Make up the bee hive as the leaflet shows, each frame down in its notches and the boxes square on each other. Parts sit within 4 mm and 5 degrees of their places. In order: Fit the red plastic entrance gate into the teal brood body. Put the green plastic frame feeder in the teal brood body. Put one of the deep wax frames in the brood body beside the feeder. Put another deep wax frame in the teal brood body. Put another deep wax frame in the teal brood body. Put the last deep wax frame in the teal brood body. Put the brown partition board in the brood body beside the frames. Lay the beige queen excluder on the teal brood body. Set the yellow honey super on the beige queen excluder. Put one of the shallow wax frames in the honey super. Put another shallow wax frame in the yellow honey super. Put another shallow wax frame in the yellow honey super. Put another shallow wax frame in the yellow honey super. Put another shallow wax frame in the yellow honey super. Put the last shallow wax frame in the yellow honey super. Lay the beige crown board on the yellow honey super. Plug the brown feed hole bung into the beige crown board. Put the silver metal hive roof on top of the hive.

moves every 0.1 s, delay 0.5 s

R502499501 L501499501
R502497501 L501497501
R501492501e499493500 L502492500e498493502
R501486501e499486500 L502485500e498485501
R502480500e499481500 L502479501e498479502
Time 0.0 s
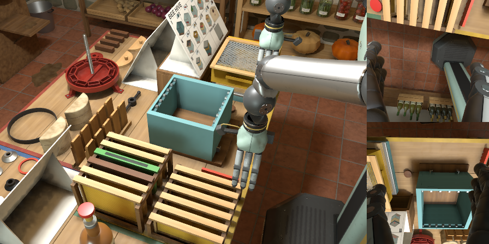C544 R573682514500600501473501404126t500425645i523574647m500574647r477574647e600598581 L546695414501600500528500596126t500576645i523426647m500426647r477426647e585585362

R502475500e500478500 L502474501e500477502
R501473501e501477500 L501472501e501477501
R501476501e500479500 L501476501e499479502
R502480501e500481500 L501479501e498480502
R501480500e499481500 L501480500e498480502
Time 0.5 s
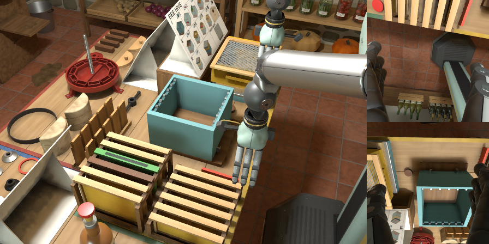C544 R573675514500600501473501404126t500425645i523574647m500574647r477574647e600592581 L546687414501600500528499596126t500576645i523426647m500426647r477426647e585580362

R501480500e499481500 L501480500e498480502
R502481501e499481500 L501480501e498480502
R502480501e500481500 L502479501e498480502
R502480501e499481500 L502480501e498480502
R502480501e499481500 L502479501e498480502
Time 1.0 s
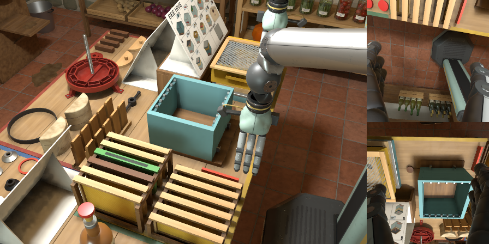C544 R573663514500600501473501404126t500425645i523574647m500574647r477574647e601580581 L546676414501600500528499596126t500576645i523426647m500426647r477426647e586568362

R501481501e499482500 L502481500e497480502
R501486501e498485500 L501486500e495483502
Re498492500 L501493501
hold
hold
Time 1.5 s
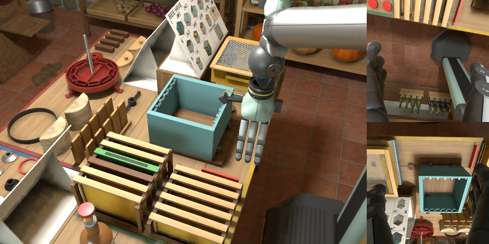C544 R573653514500600501473501404126t500425645i523574647m500574647r477574647e601569581 L546665414501600500528499596126t500576645i523426647m500426647r477426647e586557362

hold
hold
hold
B504502498
B514507495
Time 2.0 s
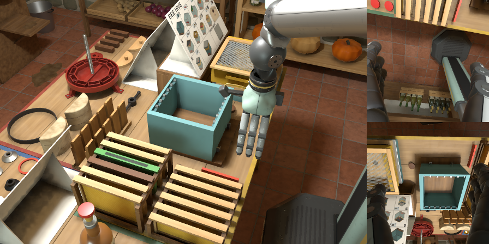C544 R573649514500600501473501404126t500425645i523574647m500574647r477574647e600565581 L546662414501600500528499596126t500576645i523426647m500426647r477426647e585553362

B525512492
B535517489
B542520486
B545522484
R501499499 B546523484
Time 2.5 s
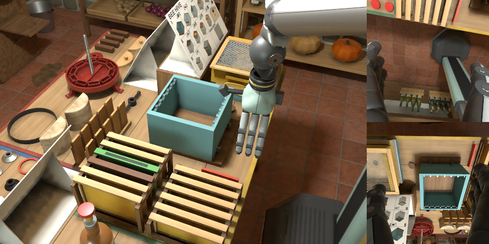C544 R571649514499600501472500404126t500425645i523574647m500574647r477574647e598565581 L543661415500600500529500596126t500576645i523426647m500426647r477426647e581553362

B544521485
B539518487
B531515490
B520510493
B509505496
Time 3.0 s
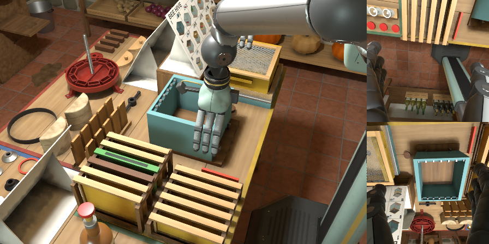C544 R544650515501600501466501406126t500425645i523574647m500574647r477574647e579565580 L511662417501600500534499594126t500576645i523426647m500426647r477426647e550552363

hold
hold
hold
hold
hold
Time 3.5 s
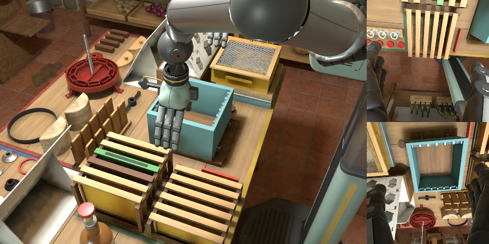C544 R533650516501600501464501407126t500425645i523574647m500574647r477574647e567565581 L496662420501600500537499593126t500576645i523426647m500426647r477426647e532552364

hold
hold
hold
hold
hold
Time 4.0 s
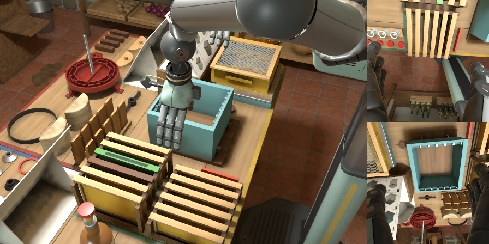C544 R534649516500600501464501407126t500425645i523574647m500574647r477574647e567565580 L498662420501600500537499593126t500576645i523426647m500426647r477426647e531552364

hold
L500500499500499500500
L500500496501497500500
L501501492501495500500
L502501490501494500500
